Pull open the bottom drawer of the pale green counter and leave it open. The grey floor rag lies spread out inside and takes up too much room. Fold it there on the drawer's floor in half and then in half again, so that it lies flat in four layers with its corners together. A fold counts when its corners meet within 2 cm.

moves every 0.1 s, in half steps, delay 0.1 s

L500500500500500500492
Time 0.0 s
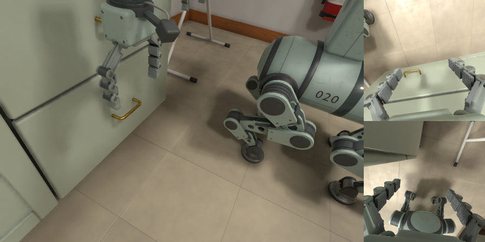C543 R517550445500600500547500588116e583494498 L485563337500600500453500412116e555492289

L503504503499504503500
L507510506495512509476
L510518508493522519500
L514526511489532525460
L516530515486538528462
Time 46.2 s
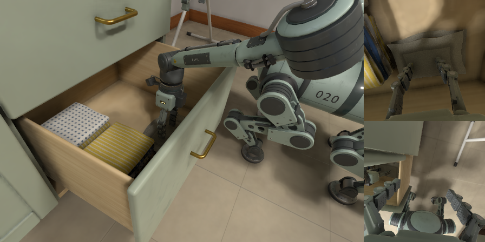C543 R517550445500600500547500588116e583494498 L503622375499600500545500589059e547520314

L527452551
L533456558499500498481
L529466550
L519474537
L512488521
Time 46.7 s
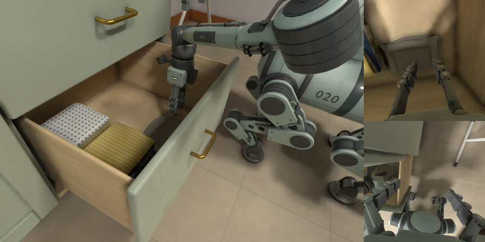C543 R517550445500600500547500588116e583494498 L510612388500600500545500589040e545520316

L503498507500500500500
L500500500
hold
L501502502
L508514512496502502500
L514530522491504504500
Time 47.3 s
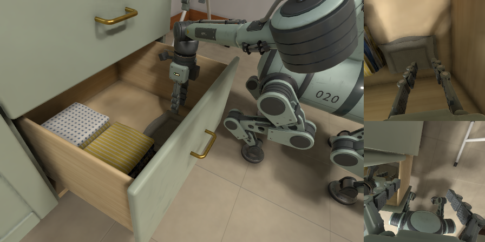C543 R517549445500600500547500588116e583494498 L510612389499600499545501589040e545521318

L519546533487506506500
L522556538486508508500
L515558528
L505552511
L501540502500500500500
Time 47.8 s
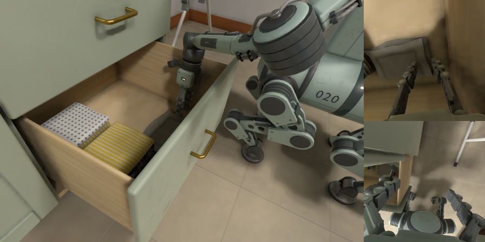C543 R517550445500600500547500588116e583494498 L515625397494599490549511587040e546530331

R500500500 L503526501
L502514499
hold
hold
L500504496500500500492
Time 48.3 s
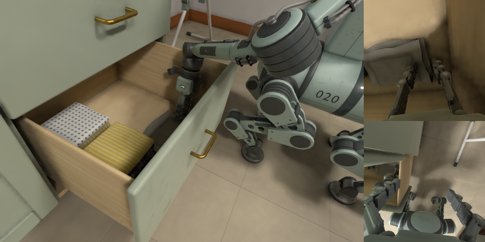C543 R517549445500600500547500588116e583494498 L515630397494599490549512586040e547531332

L497506493500500500484
L496506491
L495508489500500500490
L499508492500500500490
L499508494502500499490
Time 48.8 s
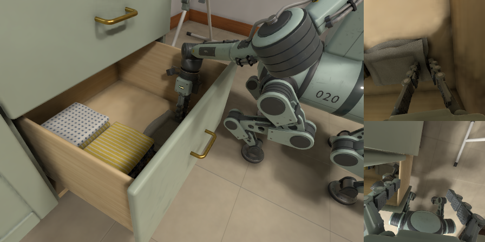C543 R517549445500600500547500588116e583494498 L514630395494599490549512586025e547531331

L499508492502500499490
L498508490499500498490
L497508488499500498490
L498508490500500500490
L499508494502500499491
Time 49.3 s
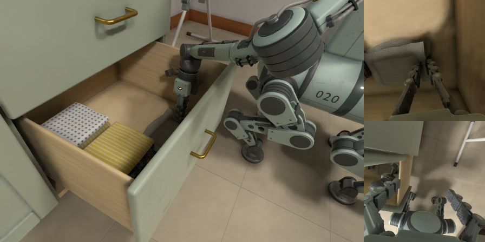C543 R517549445500600500547500588116e583494498 L513630394494599490549512586015e547530331

L502508495502500499492
L502508495500500500490
L500508496499500498490
L501508497499500498493
hold
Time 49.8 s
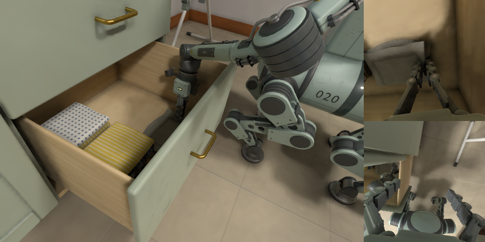C543 R517549445500600500547500588116e583494498 L513630393494599490549512587009e547530330

hold
L503510497500500500495
hold
hold
hold
L504494500506500495500
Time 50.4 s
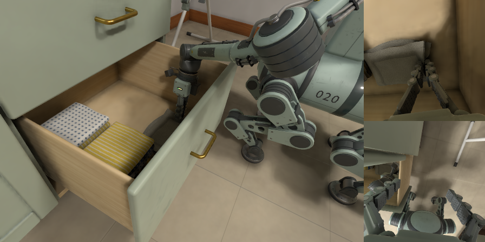C543 R517549445500600500547500588116e583494498 L512630393494599490549512587006e547530330

L505478502514500492500
L504458505517500490500
L502444505519500489500
L502448505516500491500
L504458505512500492500
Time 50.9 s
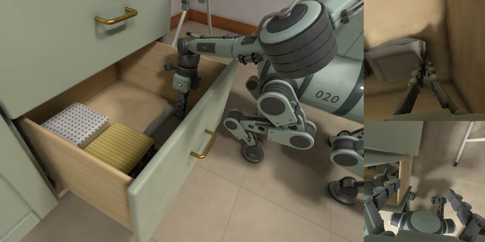C543 R517549445500600500547500588116e583494498 L513620394501600503549497587005e546525321

L502476504506500495500
hold
L500500500
hold
hold
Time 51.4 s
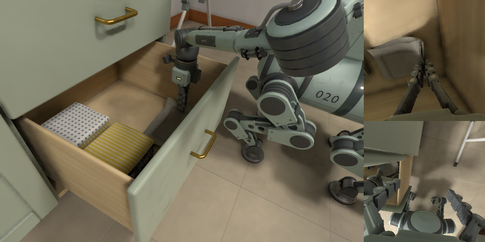C543 R517549445500600500547500588116e583494498 L514616395504600507549492587005e546523320

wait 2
L492500486500504500500
L482498471502506499500
L475498459502508499500
L470498452500510500500
L466500449500508500500
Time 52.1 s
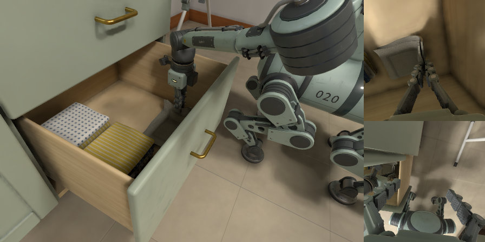C543 R517549445500600500547500588116e583494498 L510616388505600507553491584005e546520315

L468504453504504498500
L473510460504502498500
L478512466504502498500
L481512471504500498500
L485512476504500498500
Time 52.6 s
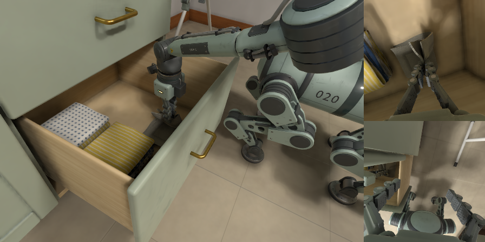C543 R517549445500600500547500588116e583494498 L502618377506599510556488582005e546517312

L492508488
hold
L500500500
hold
hold
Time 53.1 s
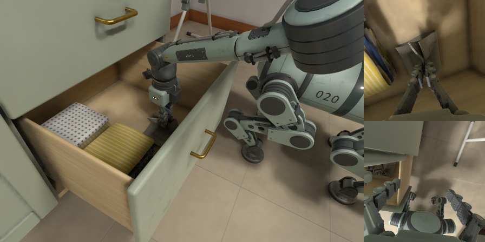C543 R517549445500600500547500588116e583494498 L501619374507599511556487582005e547518312

hold
hold
L494502492500494500500
L488504483500490500500
L486508478498488501500
L485512476498486501500
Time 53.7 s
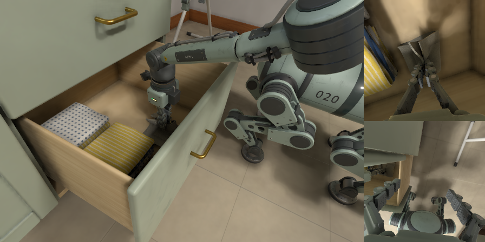C543 R517549445500600500547500588116e583494498 L499619372506599511552487585005e547517312

L486514478498486501500
L490514483500490500500
L493508490500494500500
hold
hold
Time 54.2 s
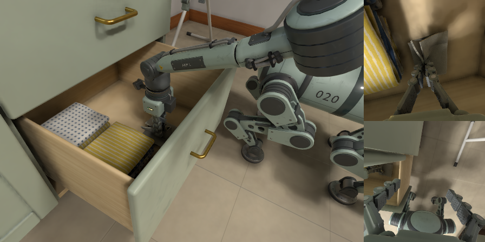C543 R517549445500600500547500588116e583494498 L496622367505599511544488589005e547518312

hold
hold
L495506494
L492514488502500499500
L494510492504500498500
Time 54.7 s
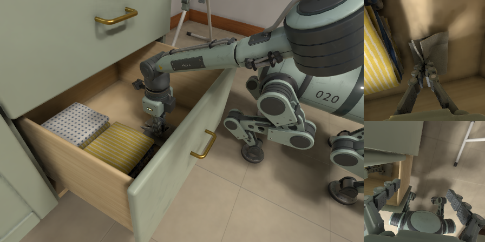C543 R517549445500600500547500588116e583494498 L495623366505599511544488589005e547519312

hold
hold
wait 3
L500500500500500500513
hold
hold
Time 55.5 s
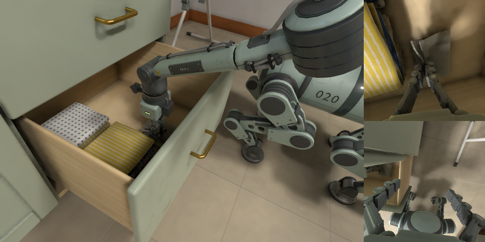C543 R517549445500600500547500588116e583494498 L495624366506599512544487589005e547519312

hold
hold
hold
L498498496
L493490490
L492476486498500501503
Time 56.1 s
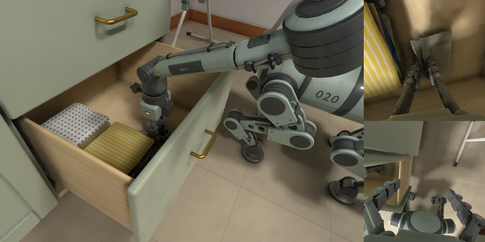C543 R517550445500600500547500588116e583494498 L495624365506599512544487589018e547518312

L493462490493502503500
L502454499487502506509
L515452513485502507500
L522456521487502506504
L520466520491502504500
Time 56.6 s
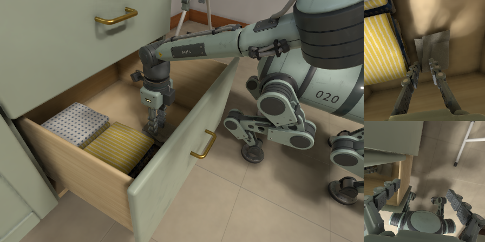C543 R517550445500600500547500588116e583494498 L496612366501600503545497589028e546513308

L516480515495502502500
L508492507
hold
hold
L493518503500504500500
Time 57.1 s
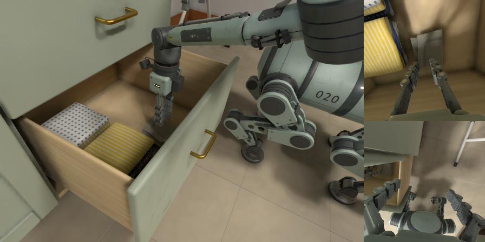C543 R517549445500600500547500588116e583494498 L498609368499600499546501589030e546512307

L481536506500506500500
L467548515502506499500
L454548519500506500500
L456544520
L465538516
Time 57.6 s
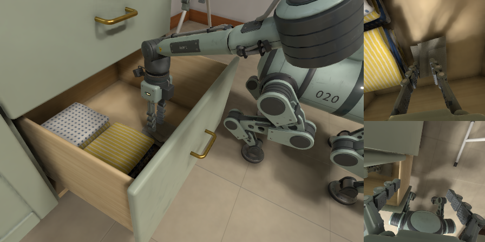C543 R517549445500600500547500588116e583494498 L490619371500600499551500586030e543520320

L480532509
L495526502
L500516500
hold
hold
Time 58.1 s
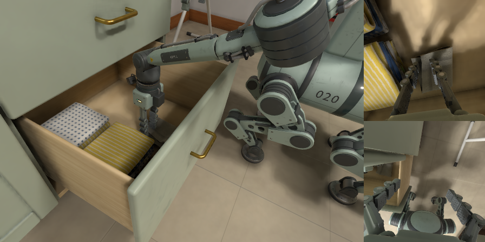C543 R517549445500600500547500588116e583494498 L487626373500600499551501586030e543523325

hold
L501502502500500500490
L502502504500500500490
L502502505500500500490
L505502506
L505502506500500500490
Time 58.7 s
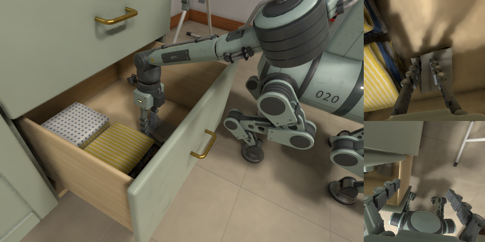C543 R517549445500600500547500588116e583494498 L487626374500600499551501586021e543523325

L504502505500500500490
L502502505500500500490
L502502505500500500494
L501500502500500500495
hold
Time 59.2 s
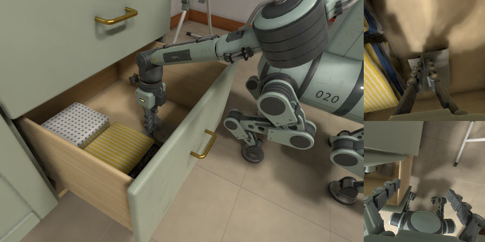C543 R517549445500600500547500588116e583494498 L488627375500600500551501586004e543523326

hold
hold
L496492491
L493484484500500500490
L490488478
L490500478
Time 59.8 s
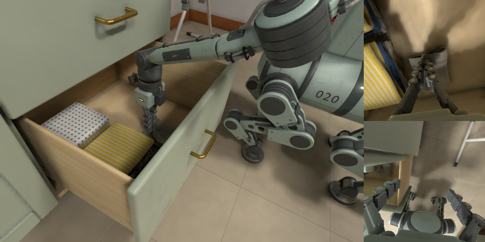C543 R517549445500600500547500588116e583494498 L487625373500600499551501586003e543522324

L493504484
hold
hold
hold
L498500495
L494502492500500500516
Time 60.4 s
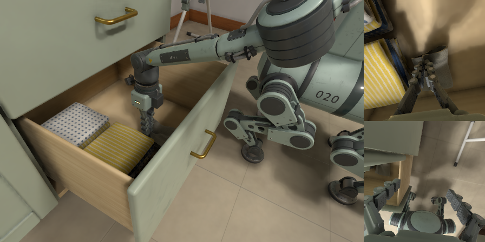C543 R517549445500600500547500588116e583494498 L486625370500600500551500586003e543522323

L495502494
hold
hold
hold
hold
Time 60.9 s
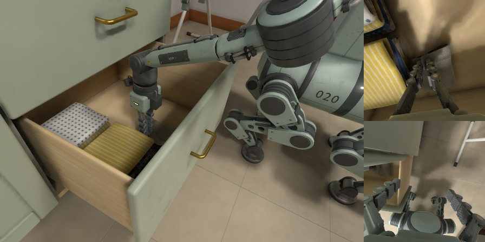C543 R517549445500600500547500588116e583494498 L485625369500600500551500586019e543522323

hold
hold
L501486497
L503474497
L518466496500500500503
L535464495500500500508e504472456
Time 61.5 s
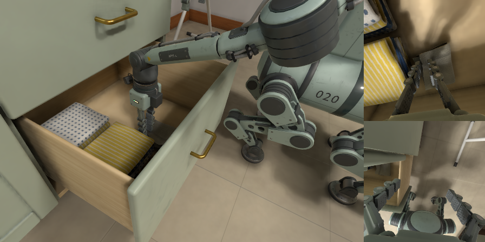C543 R517550445500600500547500588116e583494498 L486621369500600500551501586019e543519319

L545460493500496500500
L550456493500494500511
L539458493499494498500
L524466496501494497500
L513482499
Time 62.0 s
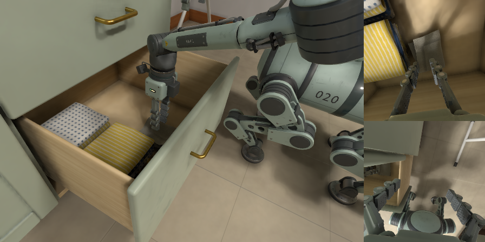C543 R517549445500600500547500588116e583494498 L497610367499600499547501588030e546511307

hold
hold
hold
L486510504
L472522506
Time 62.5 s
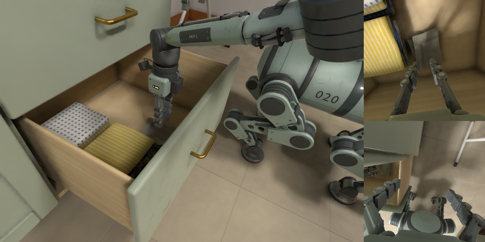C543 R517549445500600500547500588116e583494498 L497609367500600500546500589030e546512308

L464530508
L460532509500502500500
L458534510
L458534510
L467536509
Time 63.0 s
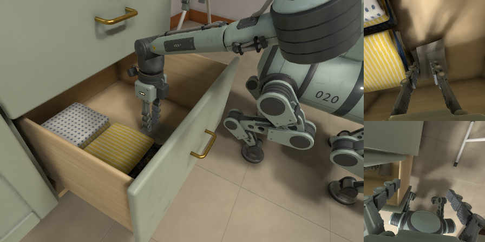C543 R517549445500600500547500588116e583494498 L487618369501600500547500588030e542518319

L477534508499502503500
L489532505
L496526502501500502492
L501516502
L502506504500500500484
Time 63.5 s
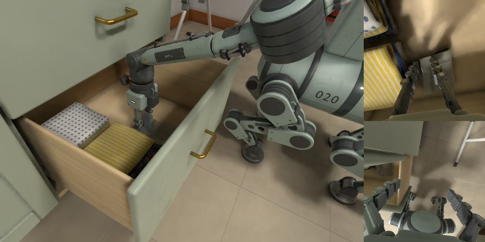C543 R517549445500600500547500588116e583494498 L483626371500600500548500588030e541522326

L502502505
L502502505498500501491
L505502506500500500494
L505500506500500500495
L502500505
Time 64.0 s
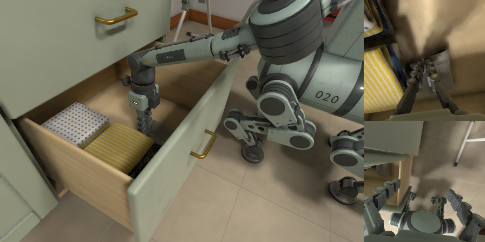C543 R517549445500600500547500588116e583494498 L484627372500600500548500588006e541523327

L502502505
hold
hold
hold
L500498500
L502492495
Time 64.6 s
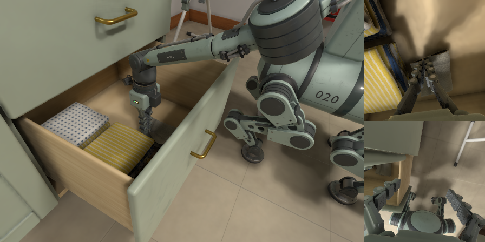C543 R517549445500600500547500588116e583494498 L484627373500600499548501588003e541523327

L501486488
L500488480
L497492479
L499498487
hold
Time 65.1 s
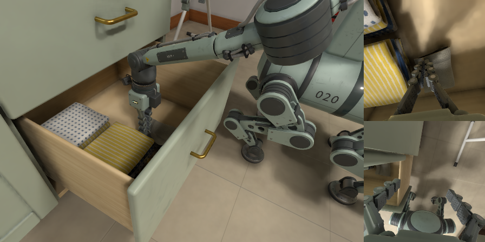C543 R517549445500600500547500588116e583494498 L484624369500600499548501588003e542521323

hold
hold
L498502495
L497504488500500500508
L498502490
L498500496500500500518
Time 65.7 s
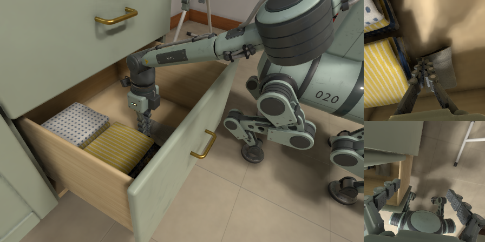C543 R517549445500600500547500588116e583494498 L484625367500600500548500588004e542521323

L500498500
L501496502
hold
L500498500
L500488500
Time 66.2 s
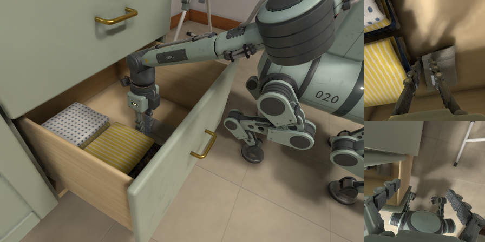C543 R517550445500600500547500588116e583494498 L484624367500600499548501588022e542521322

L504476500
L513470499
L522474495500500500505
L535480495
L546482495500500500507
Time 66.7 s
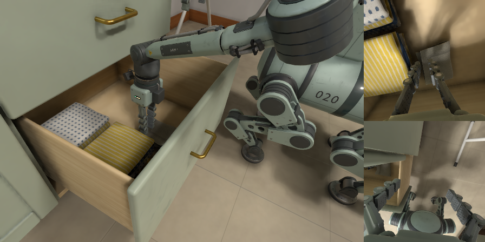C543 R517550445500600500547500588116e583494498 L488617367499600499548501588022e544517315

L543474498500502500500
L536466501500504500500
L528466503501504497500
L521472502501504497500
L512486501
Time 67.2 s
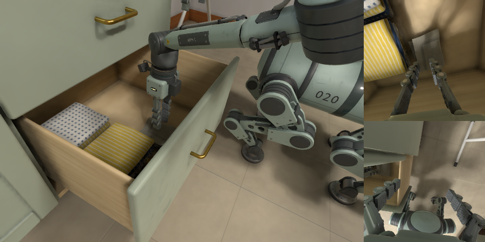C543 R517550445500600500547500588116e583494498 L498609367499600500551501586029e546511307

hold
L500500500
hold
hold
hold
L498486490500496500506
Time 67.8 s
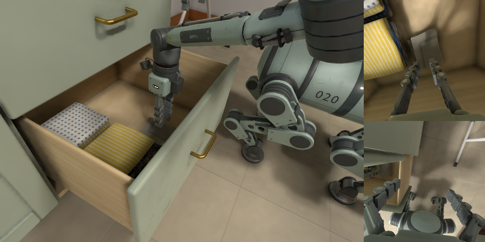C543 R517549445500600500547500588116e583494498 L498609367500600500551500586029e546511307

L494470476500492500513
L488458464500488500500
L486454454500484500518
L480458445500484500500
L476466443500488500504
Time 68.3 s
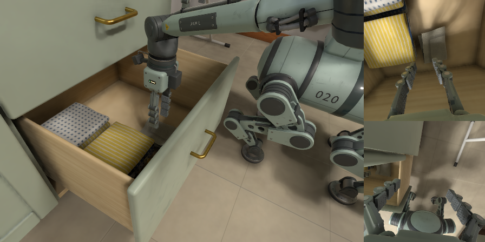C543 R517549445500600500547500588116e583494498 L495598356499600500540500592047e548503299

L478476451500490500500
L484484464500492500500
L492492482
L498498495
hold
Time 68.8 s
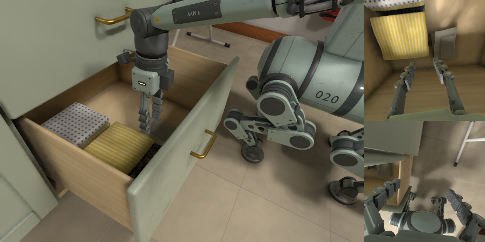C543 R517550445500600500547500588116e583494498 L491594348499600500535500594049e549499296

hold
L502484490500496500505
L506464480500492500515
L510440469500488500500
L515424460499484498526
L515414456499482498500
